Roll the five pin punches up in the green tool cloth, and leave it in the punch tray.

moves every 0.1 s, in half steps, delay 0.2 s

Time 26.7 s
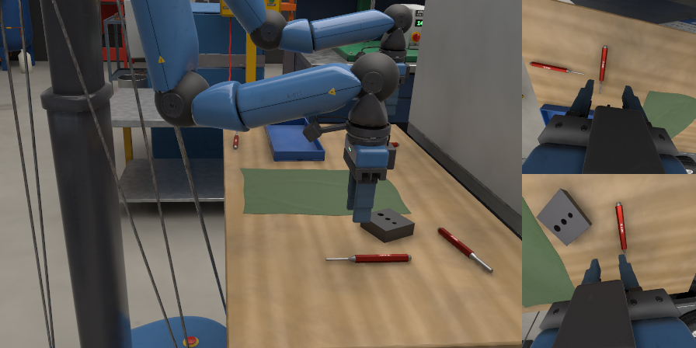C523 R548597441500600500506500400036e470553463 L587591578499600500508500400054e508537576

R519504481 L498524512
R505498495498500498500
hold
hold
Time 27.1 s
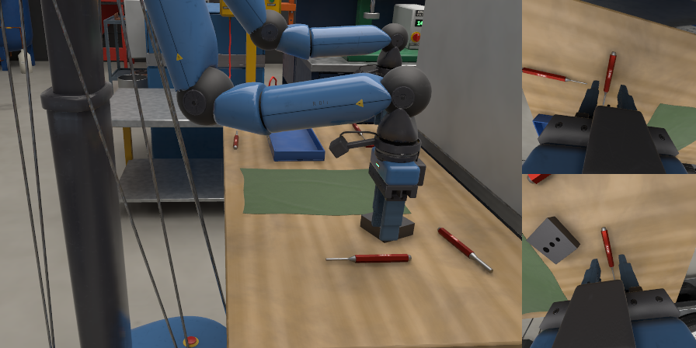C523 R555600434499600501507501400036e480551458 L587600581500600500511500401036e507537577

hold
hold
R502528502 L501526496
R504554503 L503552494
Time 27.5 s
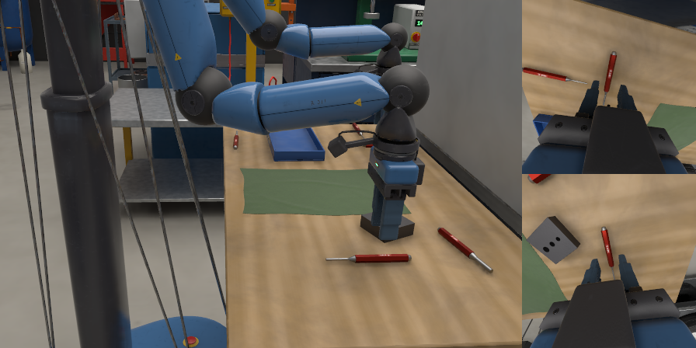C523 R555600434500600500507500400036e480551459 L587600582500600500511500401036e507537577

R504560503 L503560496
R504550501 L502552498
R502530500 L500530500
hold
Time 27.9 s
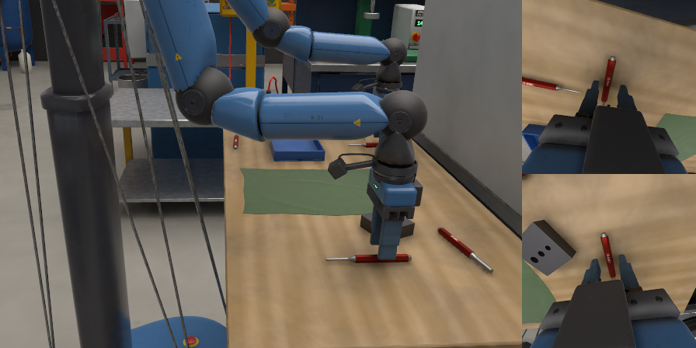C523 R556610434500600500507500400036e480551459 L587610581499600500511500401036e509536577

L498498500
hold
hold
hold
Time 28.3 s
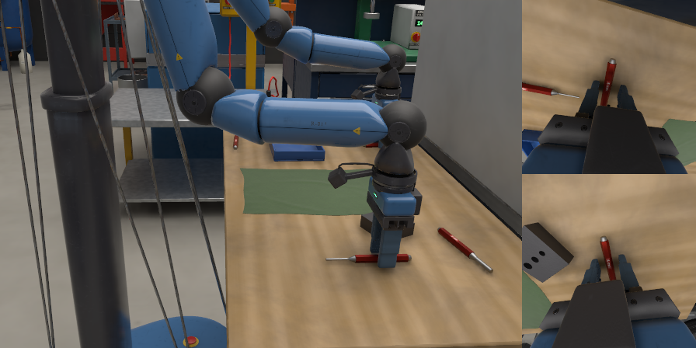C523 R556613434500600500507500400036e480551459 L587613581500600500511500401036e510535577

R500502500 L500502500
R500506500 L500506500
R500510500 L500510500
R500510500 L500510500
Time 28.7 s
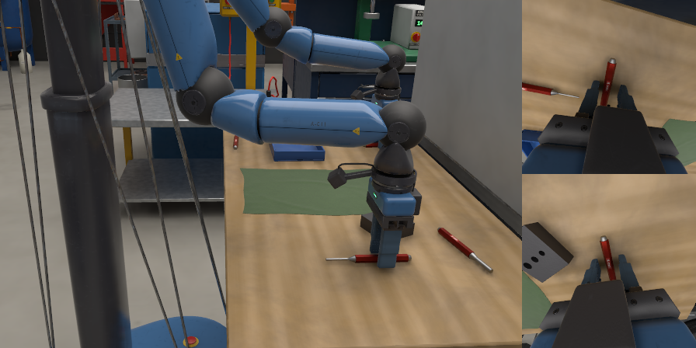C523 R556613434500600500507500400036e480551459 L587613581500600500511500401036e510536577

R500510500 L500510500
R500500500 L500498500
hold
hold
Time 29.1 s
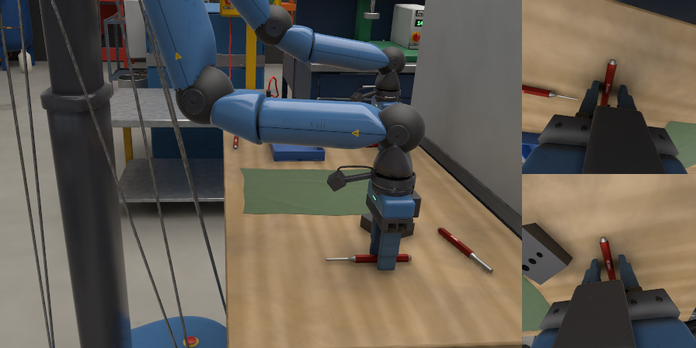C523 R556614434500600500507500400036e480551459 L587614581500600500511500401036e511535577

hold
hold
hold
R500498502500500500464 L498498502502500500464
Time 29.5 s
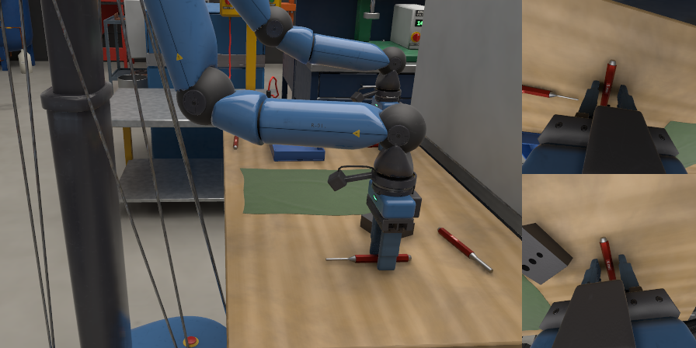C523 R556614434500600500507500400036e480551459 L588614581500600500511500401036e510535577

hold
hold
L500498502
hold
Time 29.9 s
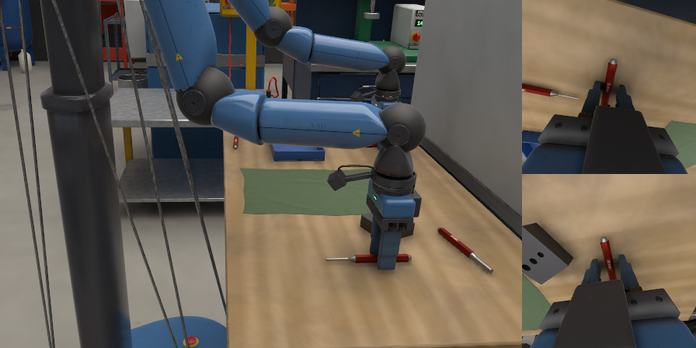C523 R556614435500600500507500400035e480551459 L587614581500600501511501401024e510535577

hold
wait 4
L498498500
hold
hold
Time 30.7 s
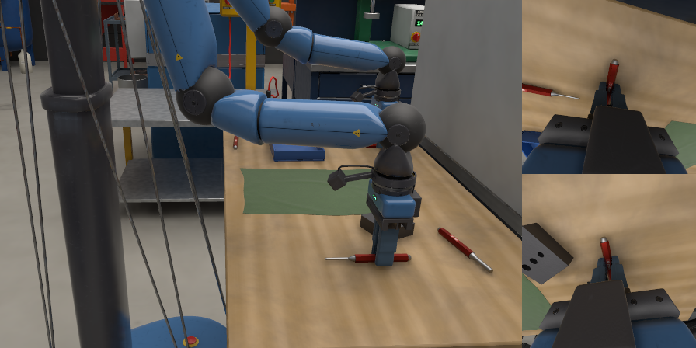C523 R556614435500600500507500400013e480551459 L587614581500600501511501401013e510535577

hold
L500472500
L497446495500498500500
L480438476500486500500
L459444454500472500500
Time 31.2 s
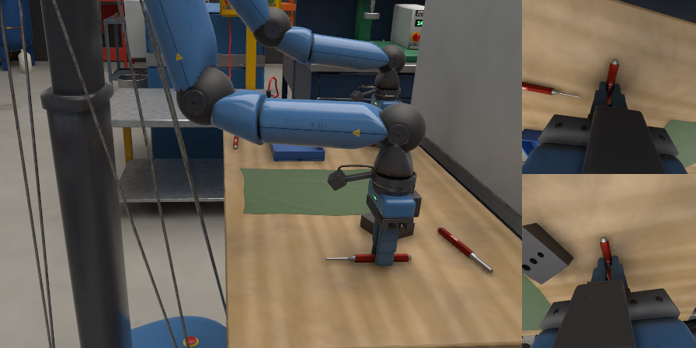C523 R556614435500600500507500400013e480551459 L587612581500600501511501401013e509536577

L440466433500460500500
L427492417500450500500
L422504410500444500500
L422506410498444502500
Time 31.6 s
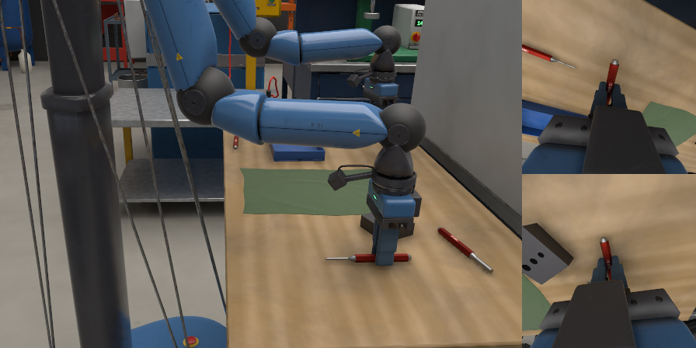C523 R556614435500600500507500400013e480551459 L579600572501600501530501405013e499543573

L422506412498444502500
L422504412500444500500
L420504411500446500500
L420506411498446500500
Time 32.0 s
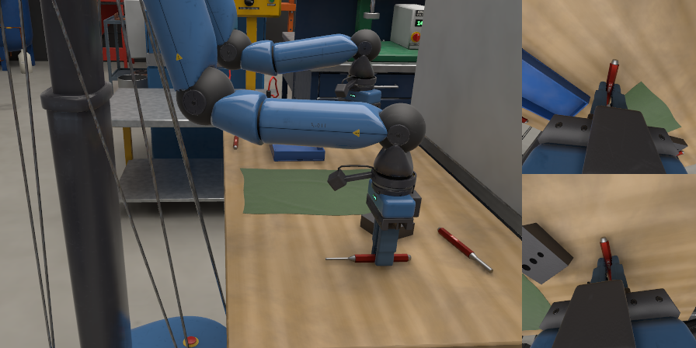C523 R556614435500600500507500400013e480551459 L562601552500600501567500425013e484549568

L422506410498444500500
L424504410498444502500
L424504412498446502500
L425504416498448500500
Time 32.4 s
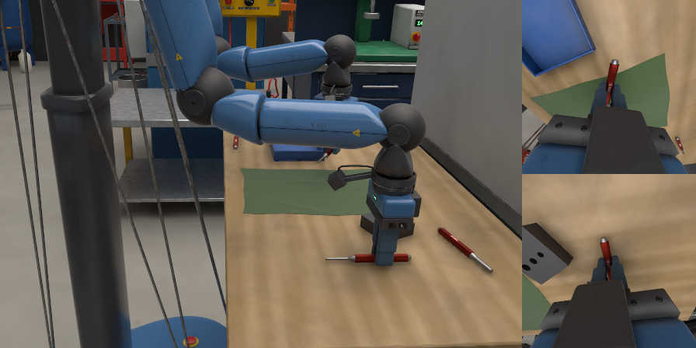C523 R556614435500600500507500400013e480551459 L545602532501600501591500459013e472552566

L437504428500456500500
L453504445500466502500
L475502469498480502500
hold
